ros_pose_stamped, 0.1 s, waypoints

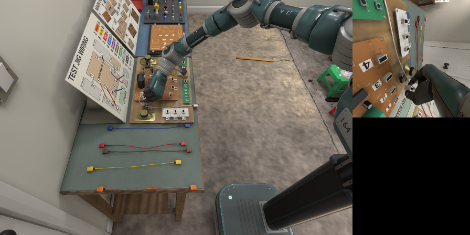R 589 -394 838, 75 2 -66, -13 99 -11, 4, tips 15 32 124, 16 58 126, 6 45 63, -10 42 57, -22 42 51. Base. Camera 478 207 1550, -3 -57 -82, -100 3 1
pose: {position: {x: 0.5886, y: -0.3939, z: 0.8383}, orientation: {x: -0.081, y: 0.906, z: -0.024, w: 0.414}}
gripper: {position: 0.0041}
thumb: {thumb_x: 0.0150, thumb_y: 0.0325, thumb_z: 0.1243}
index: {index_x: 0.0159, index_y: 0.0580, index_z: 0.1258}
middle: {middle_x: 0.0064, middle_y: 0.0452, middle_z: 0.0627}
ring: {ring_x: -0.0098, ring_y: 0.0424, ring_z: 0.0565}
little: {little_x: -0.0221, little_y: 0.0417, little_z: 0.0511}
base: {forward: 0.0000, left: 0.0000, turn_left: 0.000}

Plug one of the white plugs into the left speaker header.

pose: {position: {x: 0.5881, y: -0.3904, z: 0.8383}, orientation: {x: -0.065, y: 0.905, z: -0.019, w: 0.421}}
gripper: {position: 0.0000}
thumb: {thumb_x: 0.0163, thumb_y: 0.0463, thumb_z: 0.1203}
index: {index_x: 0.0186, index_y: 0.0445, index_z: 0.1210}
middle: {middle_x: 0.0064, middle_y: 0.0452, middle_z: 0.0626}
ring: {ring_x: -0.0095, ring_y: 0.0413, ring_z: 0.0572}
little: {little_x: -0.0212, little_y: 0.0408, little_z: 0.0516}
base: {forward: 0.0001, left: -0.0003, turn_left: 0.000}
